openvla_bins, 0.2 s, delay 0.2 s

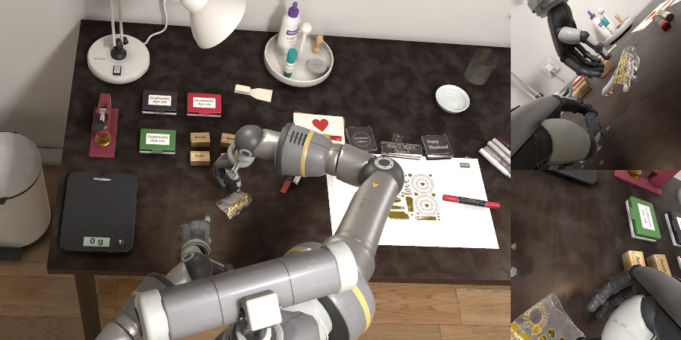R -61 39 1855, 18 73 66, -76 -32 56, 28, tips 13 19 104, 18 60 105, 3 59 105, -11 60 102, -23 61 92. L -132 165 1812, -12 24 96, -6 97 -25, 0, tips 27 -65 80, 24 -92 102, 5 -33 54, -8 -32 50, -18 -32 46. Camera 2360, 12 -56 -82

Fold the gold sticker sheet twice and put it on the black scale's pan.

129 124 127 132 122 124 92 128 127 128 128 129 128 128 129 128 128 129 128 128 128 128 128 128 128 128 128 128 0 128 128 128 128 128 128 128 128 128 128 128 128 128 128 128
